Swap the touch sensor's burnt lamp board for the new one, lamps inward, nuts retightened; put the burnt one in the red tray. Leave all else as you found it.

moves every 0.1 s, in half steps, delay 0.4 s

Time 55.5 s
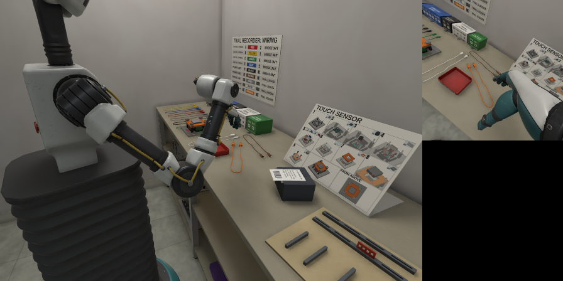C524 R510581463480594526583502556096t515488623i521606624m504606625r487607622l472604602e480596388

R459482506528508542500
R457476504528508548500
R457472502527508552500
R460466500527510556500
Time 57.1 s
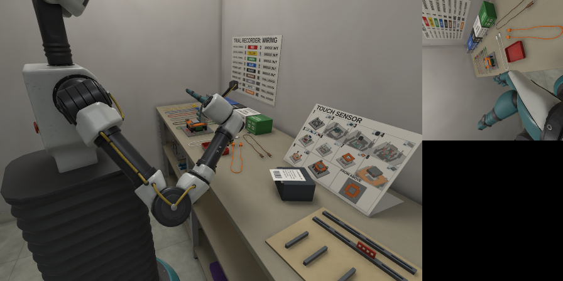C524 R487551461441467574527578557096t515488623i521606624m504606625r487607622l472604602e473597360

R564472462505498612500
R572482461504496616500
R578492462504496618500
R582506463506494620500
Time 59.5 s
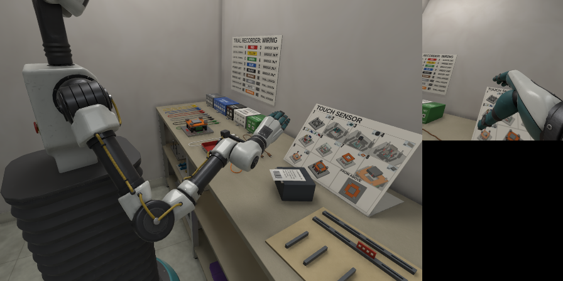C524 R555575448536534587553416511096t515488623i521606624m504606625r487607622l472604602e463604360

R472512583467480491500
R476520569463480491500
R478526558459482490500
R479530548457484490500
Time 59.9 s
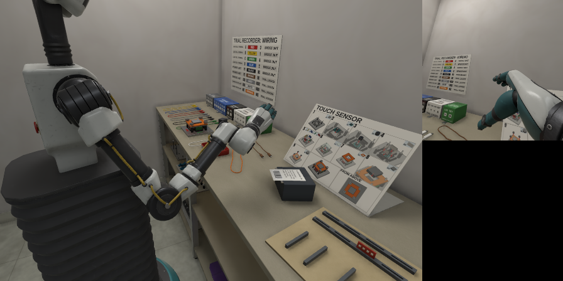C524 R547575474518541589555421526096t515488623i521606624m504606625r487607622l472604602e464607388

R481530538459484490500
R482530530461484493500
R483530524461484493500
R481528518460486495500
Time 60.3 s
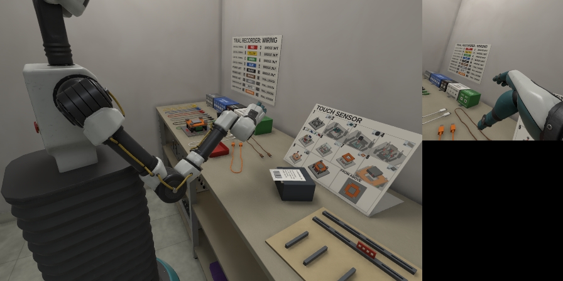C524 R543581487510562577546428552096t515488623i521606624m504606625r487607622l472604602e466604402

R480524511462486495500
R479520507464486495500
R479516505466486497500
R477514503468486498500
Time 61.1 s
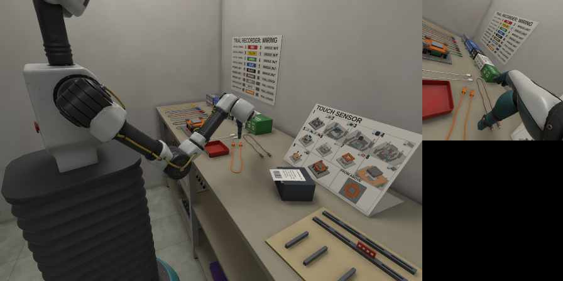C524 R536594492504593538526463589096t515488623i521606624m504606625r487607622l472604602e468595420

R480500495480490499500
R482498496480490499500
R484496496482490500500
R484496496486492502500
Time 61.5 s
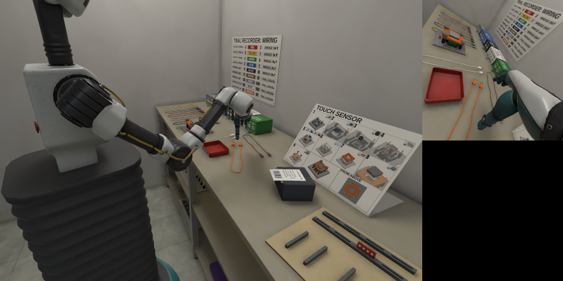C524 R532597491501598520517480596096t515488623i521606624m504606625r487607622l472604602e468592426

R486496496488494500500
R488496496490494501500
R488496496492496501500
R490494499494496501500
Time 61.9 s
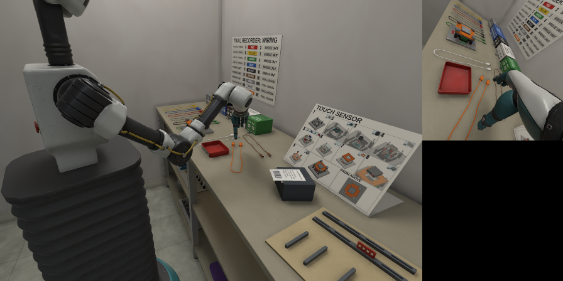C524 R529597490501600509511491599096t515488623i521606624m504606625r487607622l472604602e468589429

hold
hold
hold
hold
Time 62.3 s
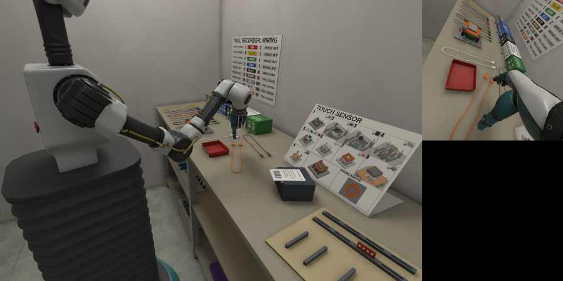C524 R527597488500600502507498600096t515488623i521606624m504606625r487607622l472604602e468587431

hold
R496494499
R494494499
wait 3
R498494502
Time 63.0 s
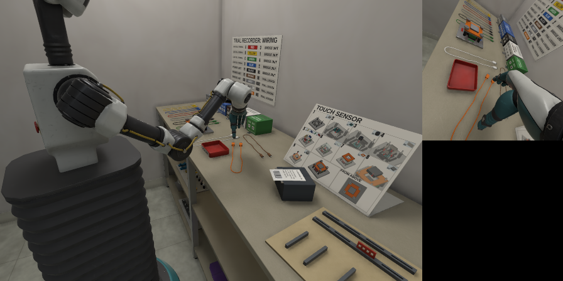C524 R526596488500600500506500600096t515488623i521606624m504606625r487607622l472604602e468587432

R498486502e500488500
R496470499e500472498
R496452499500500498500e498454498
R496442499e500444498
R496440501e502442498
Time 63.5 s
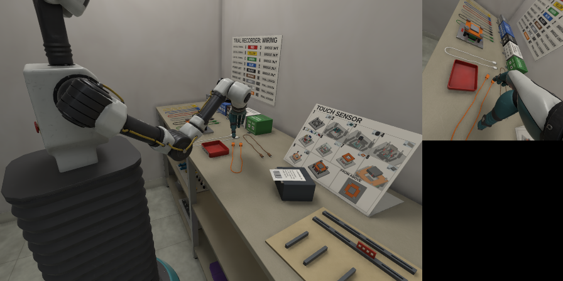C524 R526596488499600500506500600096t515488623i521606624m504606625r487607622l472604602e468586432

R498446500e502446498
R498454500e501450496
R498456500e501452496
R498456502e500452498
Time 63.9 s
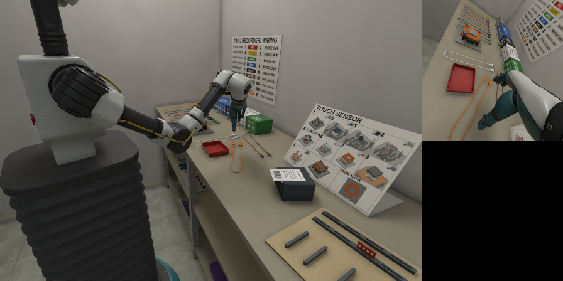C524 R526587488500600500506500600096t515488623i521606624m504606625r487607622l472604602e467579432

R498456502e500454498
R496458501e500456498
R496466499e499460496
hold
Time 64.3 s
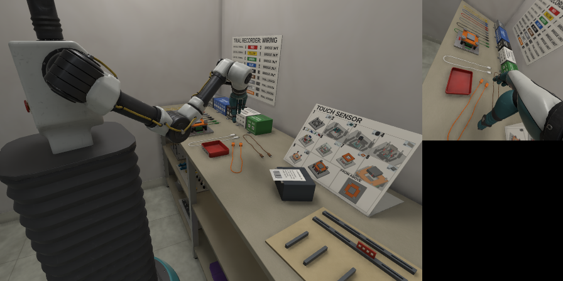C524 R526577488500600500506500600096t515488623i521606624m504606625r487607622l472604602e467569432

hold
hold
hold
hold
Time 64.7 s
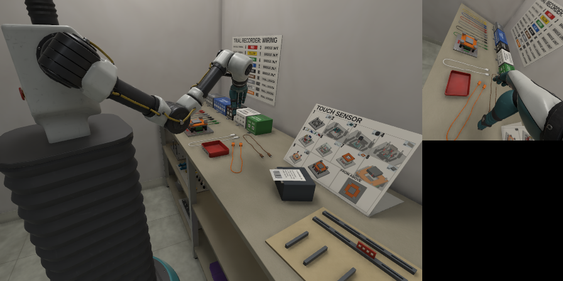C524 R526570488500600500506500600096t515488623i521606624m504606625r487607622l472604602e467559431

hold
hold
R496494501i501500500r500495501
Rm501500500r500472499l501485506
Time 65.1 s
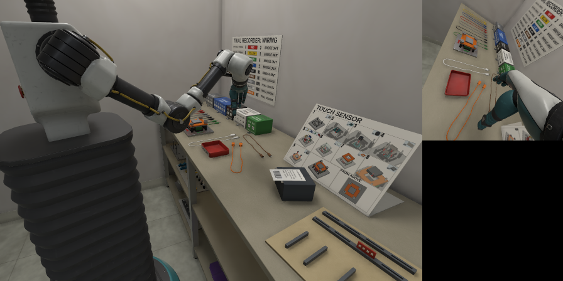C524 R526571488500600500506500600096t515488623i521606624m504606625r487607622l472604602e467559431

Ri502500500m502500500r501440477l505454502
Rr502442452l507437477
Rr505468448l506454454
Rr502493472l504483460
Rl501499482
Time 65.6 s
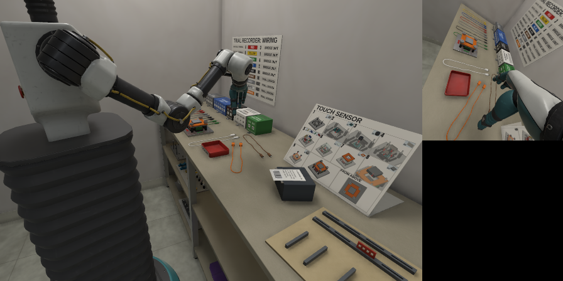C524 R526570488500600500506500600096t515488623i522606624m505606625r485572618l473584609e467559431

Rr500500498l500501494
Rr500500496l500501496 B501501502
B504505512
B508512527
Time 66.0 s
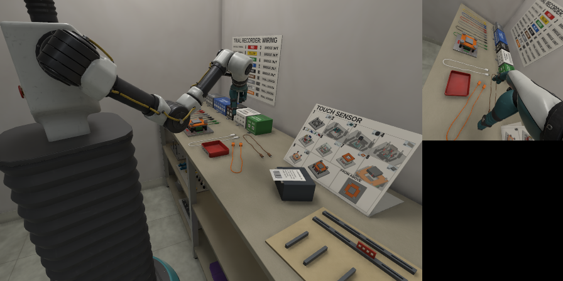C524 R526570488500600500506500600096t515488623i523606624m506606625r490540570l478538564e467559431

B512519543
B515525555
R497498510498500500500 B518529565
B520532571
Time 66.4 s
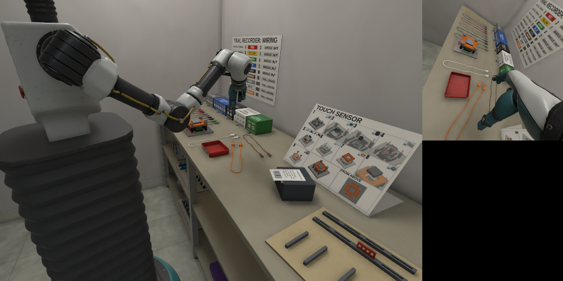C524 R524570495500600501502499600096t515488623i523606624m506606625r490540566l478539560e466559437

B520532572
R499496494 B518531568
B516527561
B514523552
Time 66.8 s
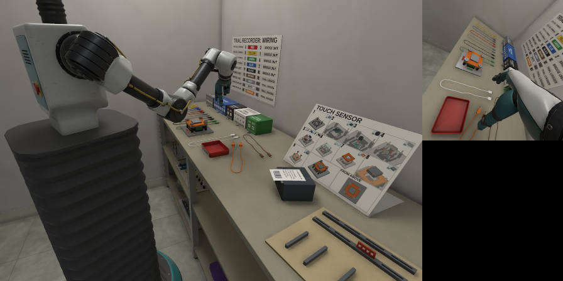C524 R505570533500600500484500599096t515488623i523606624m506606625r490540566l478539560e460559464

B511516537
B506510522
B503504510
B506504514
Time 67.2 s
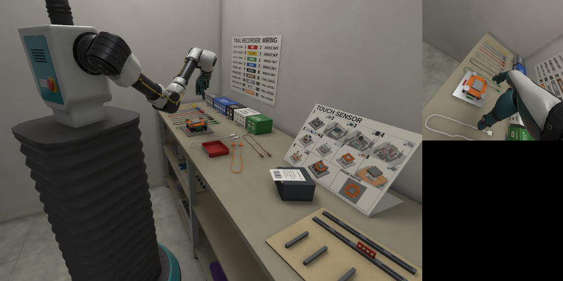C524 R483570562500600500468500595096t515488623i523606624m506606625r490540566l478539560e451559484

B513508528
B521513544
B527517557
B530520565
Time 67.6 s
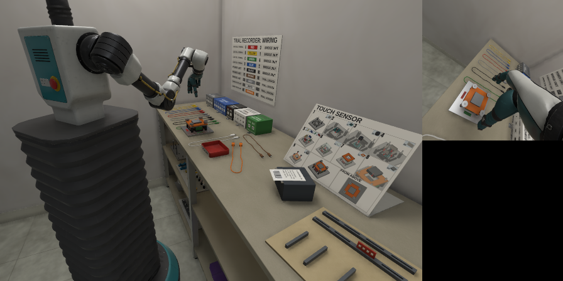C524 R473570573500600500461500592096t515488623i523606624m506606625r490540566l478539560e445560496

B532522570
B533523572
B530521567
B526518558
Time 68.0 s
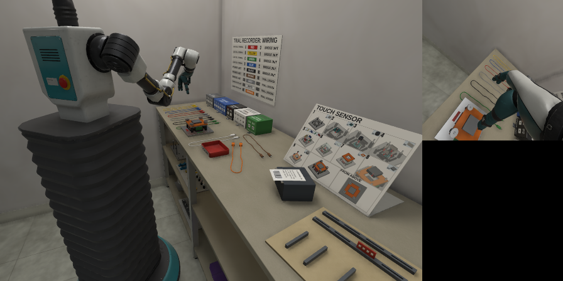C524 R452570599500600500447500585096t515488623i523606624m506606625r490540566l478539560e435559518

B521514546
B514509532
B507504516
hold
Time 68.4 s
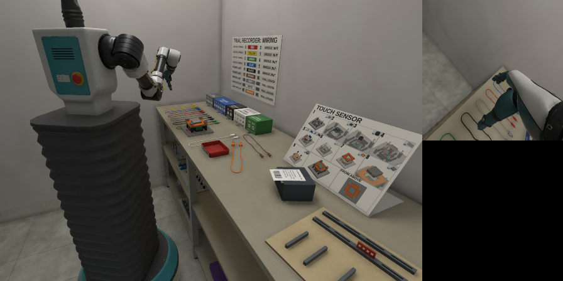C524 R422570623500600500433500574096t515488623i523606624m506606625r490540566l478539560e423559537

hold
hold
hold
hold
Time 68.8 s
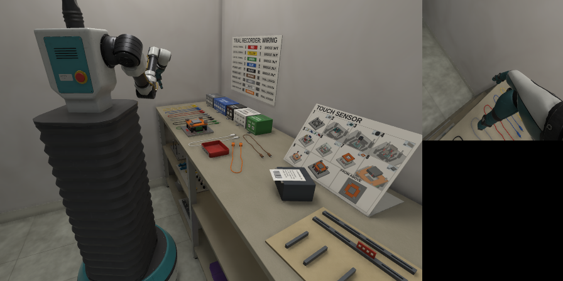C524 R407570631500600500427500569096t515488623i523606624m506606625r490540566l478539560e413560548

hold
hold
hold
hold
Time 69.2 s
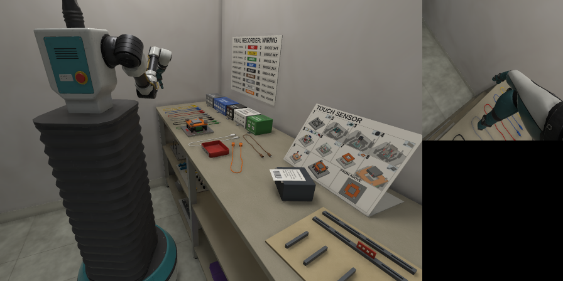C524 R408570630500600500427500569096t515488623i523606624m506606625r490540566l478539560e414559548

hold
R513496492500504500500t500503501i500496501m500496500
R532496484500508500500t500512501i500485501m500488500
R558498472502514500500m500488500
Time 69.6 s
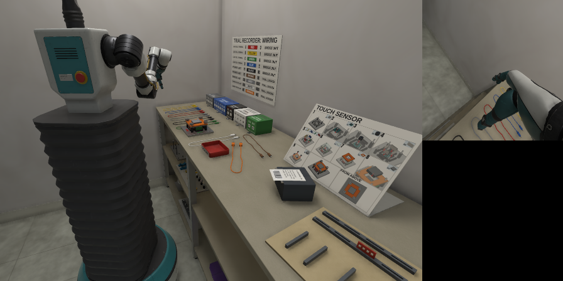C524 R408570630500600500427500569096t515488623i523606624m506606625r490540566l478539560e414559548

R578498464502518502500t500512500i501489500m500488500
R590498460502520502500t500511500i501489500m500488500
R593496458502520502500t500513500i500488500m500488500
R593496458502522500500t500513500i500489500m500488500
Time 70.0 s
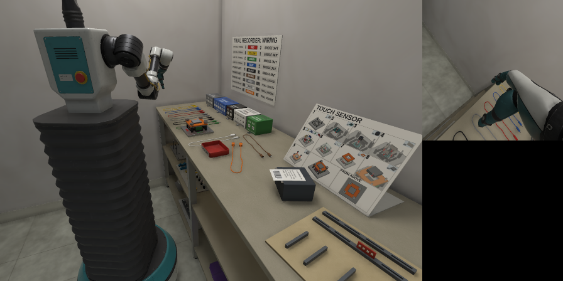C524 R414570628500600501431500572081t515498625i523592626m506596625r490540566l478539560e418562546

R593496458502522500500t500511500i500488500m500488500
R593498458502522500500t500510500i500495500m500489500
R593502458502520502500t500508500i500494500m500495500
R593508458502522502500t500503500m500496500
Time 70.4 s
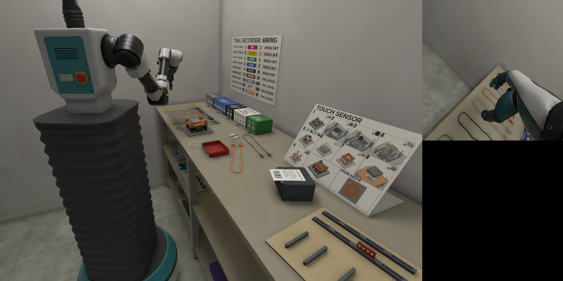C524 R433570620499600502442497582053t515512624i524579626m506581625r490540566l478539560e434568539

R590518460502522502500t500499500i500499500m501500500
R586530461502522500500t500508499i499495499m500494499r500501499l501500499
R584542463502522500500t500501500i500499500m500499500r500501500l501500500
R575552466502522500500t501509498i500495499m500495499r500500499l500500499
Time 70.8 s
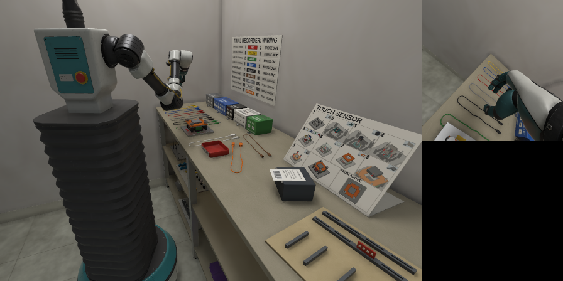C524 R450571614498600504453496588034t515522624i524571626m506572625r490540566l478539560e449570531

R569564467502522500500t500498500i500502500m500502500r500500501l500499500
R558574472504522501500
R550582477504522501500l500500501
R537588481502520500500
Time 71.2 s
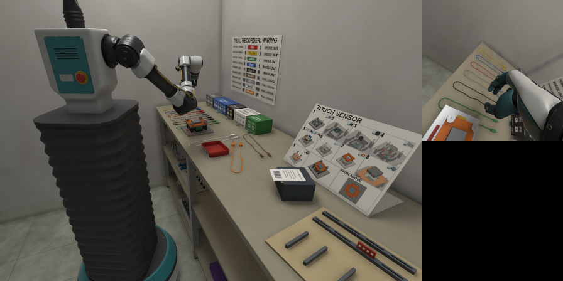C524 R470580606498600505469494595027t515526624i524568625m506568625r490541566l479539559e471569511

R526584487502520498500
R513572492502516498500
R505552497502512498500
R500526498
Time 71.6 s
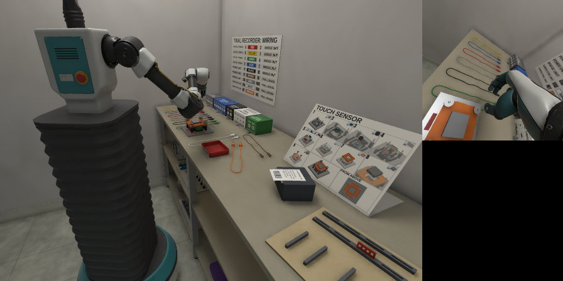C524 R481596601498600507484492598030t515524624i523570625m506570625r490540566l479539560e475570498

hold
R498498500
hold
hold
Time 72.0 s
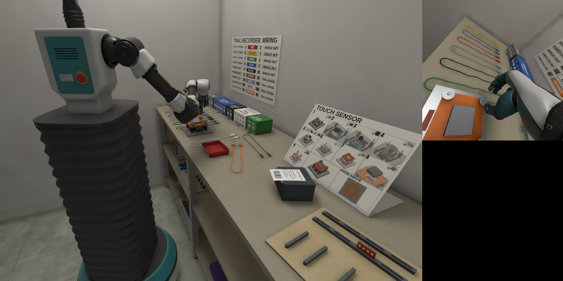C524 R483608600499600509492491599031t515524624i523570625m506570625r490540567l479539560e471574495

hold
hold
R496496501
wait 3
R496508497
R497520495
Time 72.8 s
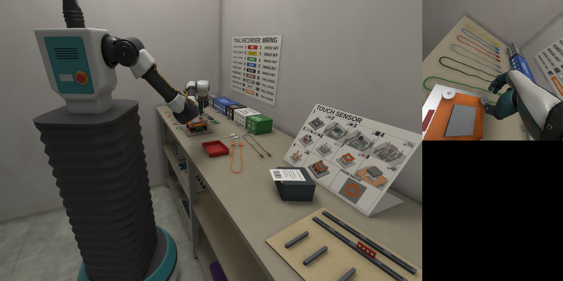C524 R483608600500600509492491599031t515524624i523570625m506570625r490540566l479539560e471574495

R497526495
R496524499
R497520504
R499516508
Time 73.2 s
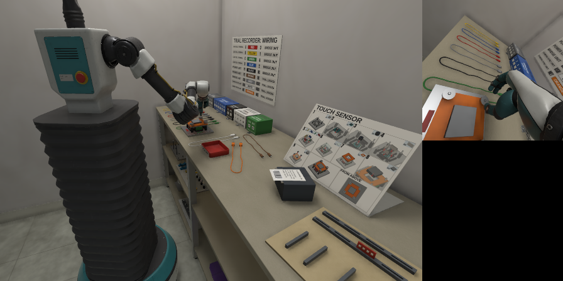C524 R483610600499600509492491599031t515524624i523570625m506570625r490540566l479539560e470575495

R513506520
R524500534
R516496549
R490498555
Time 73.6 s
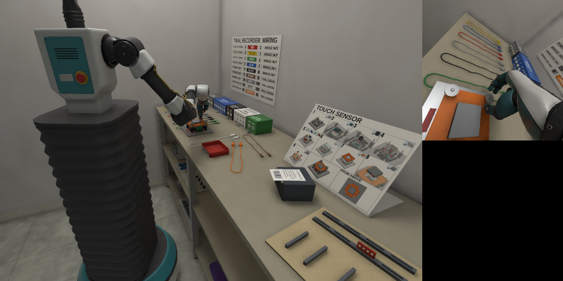C524 R483614600500600509492491599031t515524624i523570625m506570625r490540566l479539560e468576495

R464496539t501507499
R450496511t504508500
R455496476t506505500
R475498450
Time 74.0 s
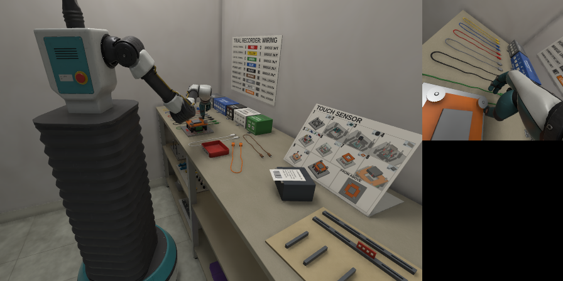C524 R486615609500600508492492599036t511519624i523570625m506570625r490540566l479539560e464576505

R508496445t502498500
R532498458t500496501
R544496492t498495501
R543496522t494495501
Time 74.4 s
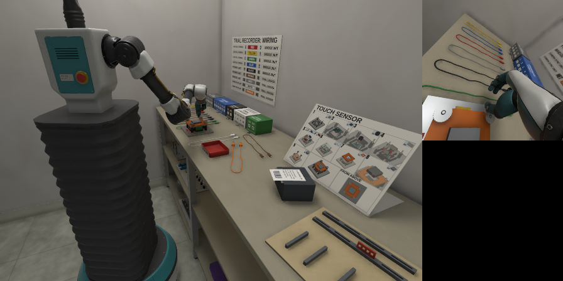C524 R478615608500600509492491599027t516528624i523570625m506570625r490540567l479539560e460579505

R521496549t493499500
R492496557t494504499
R464496541t497507499
R450494513t502507499
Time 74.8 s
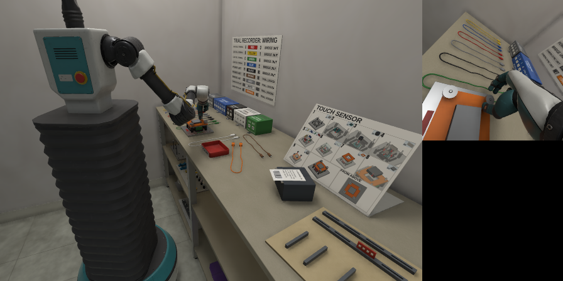C524 R485615603499600508492491599036t519518625i523570625m506570625r490540567l479539560e467576499

R455494478t506506500
R472498452t507501500
R506500444t507497501
R532500456t504492502
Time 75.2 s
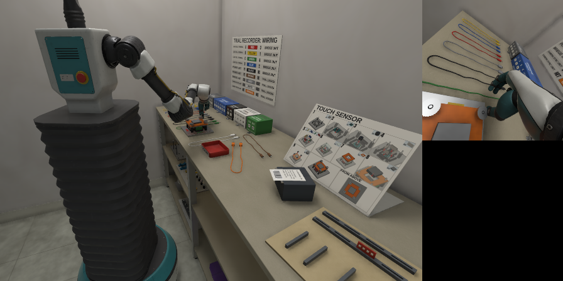C524 R482615611500600509492491599029t508525623i523570625m506570625r490540567l479539560e461577507

R546500488t499490502
R543500522t495490502
R521496549t492496500
R492496557t493503499
